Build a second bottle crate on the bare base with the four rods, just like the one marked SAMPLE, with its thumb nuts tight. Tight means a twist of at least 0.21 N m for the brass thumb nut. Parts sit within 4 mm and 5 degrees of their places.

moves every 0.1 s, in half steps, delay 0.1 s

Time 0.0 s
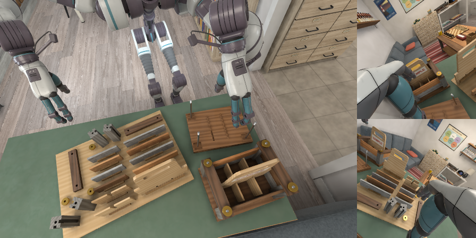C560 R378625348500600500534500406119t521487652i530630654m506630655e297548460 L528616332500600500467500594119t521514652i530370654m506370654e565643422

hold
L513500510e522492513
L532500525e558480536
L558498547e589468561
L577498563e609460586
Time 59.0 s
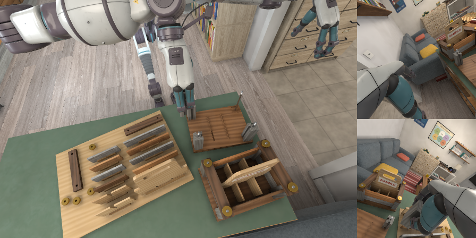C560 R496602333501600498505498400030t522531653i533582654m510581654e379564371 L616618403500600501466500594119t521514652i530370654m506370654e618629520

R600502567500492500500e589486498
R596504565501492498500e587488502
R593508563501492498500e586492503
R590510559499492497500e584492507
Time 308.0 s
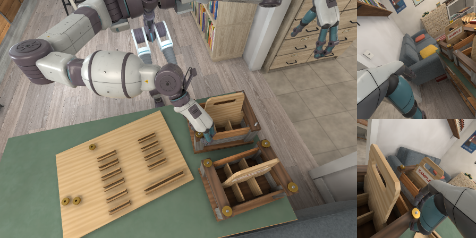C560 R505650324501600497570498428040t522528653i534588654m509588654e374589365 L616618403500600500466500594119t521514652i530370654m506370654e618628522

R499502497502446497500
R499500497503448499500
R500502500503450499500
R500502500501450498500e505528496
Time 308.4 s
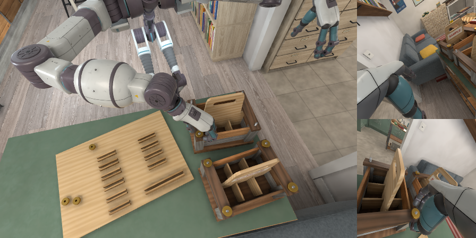C560 R505650325501600498592498461040t522528653i534588654m509588654e370594365 L616618403500600500466500594119t521514652i530370654m506370654e617627522

R500502500501448498500
R500500500501446498500
R500502500503444499500
R500502500502440501500e545530489
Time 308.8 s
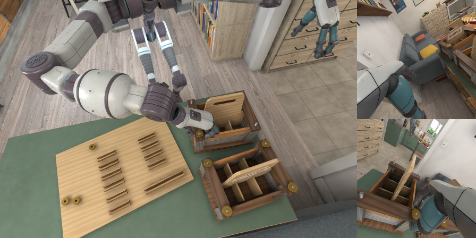C560 R505650325503600499600497500040t522528653i534588654m509588654e373601364 L616618403500600500466500594119t521514652i530370654m506370654e618628522

R500502500500436500500
R500500500501434498500
R500502500502430501500e574516492
R501502498501428503500
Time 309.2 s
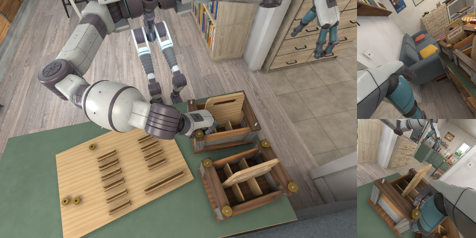C560 R505650325504600500588496547040t522528653i534588654m509588654e383608362 L616618403500600500466500594119t521514652i530370654m506370654e618628521

R503500499501426503500
R503502499501426503500e602492499
R503500499500426504500
R501498498498428503500
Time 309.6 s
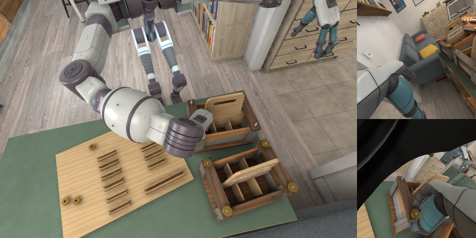C560 R505650325504600502550496586040t522528653i534588654m509588654e402609361 L616618403500600500466500594119t521514652i530370654m506370654e618628521

R500504500497450505500
R499508497494478506500
R498508496
R498504499498500503500
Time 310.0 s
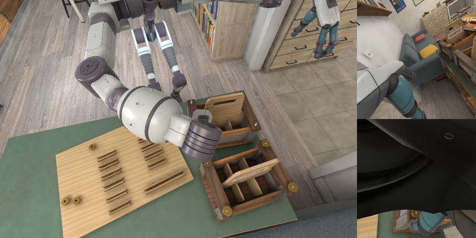C560 R505651324502600501522499598040t522528653i534588654m509588654e416608362 L616618403500600500466500594119t521514652i530370654m506370654e618628522

hold
hold
R499502497t500501500m500499500
R499498497t500505500i500497501m500496500
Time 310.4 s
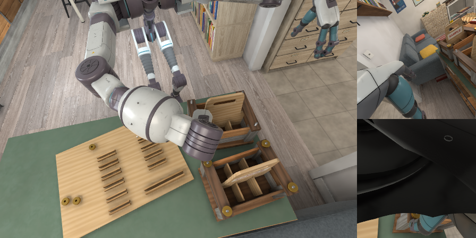C560 R505651324501600501522499597040t522528653i534588654m509588654e417608362 L616618403500600500466500594119t521514652i530370654m506370654e618628522

R498498499499502502500t500506500i500496500m500495500
R500500500i500495500m500495500
Rt500505500i500494500m500495500e497492501
Rt500504500m500495500
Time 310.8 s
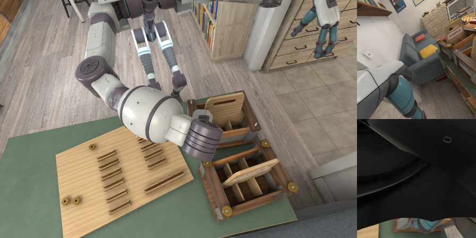C560 R505651324500600501523499597029t522533653i534584655m509583654e417607362 L616618403500600500466500594119t521514652i530370654m506370654e618628522

R500500500498502499500t500504500i500495500m500495500
R500500500500504500500t499500500i500494500m500495500
R500500500500520500500i500494500m500500499
R500500500500536500500i500497500
